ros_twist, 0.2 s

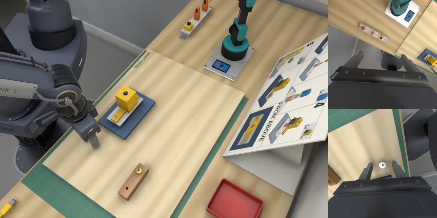R 319 -228 791, 0 0 -100, -80 60 0, 58. L 513 252 1021, 0 0 -100, 0 -100 0, 110. Base. Camera 604 -531 1459, -12 53 -84, 98 19 -2

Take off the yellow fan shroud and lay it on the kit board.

right_twist: {linear: {x: 0.006, y: 0.009, z: 0.148}, angular: {x: 0.01, y: 0.02, z: -0.59}}
right_gripper: {position: 0.058}
left_twist: {linear: {x: 0.000, y: 0.000, z: 0.000}, angular: {x: 0.00, y: 0.00, z: 0.00}}
left_gripper: {position: 0.110}
cmd_vel: {linear: {x: 0.000, y: 0.000}, angular: {z: 0.00}}
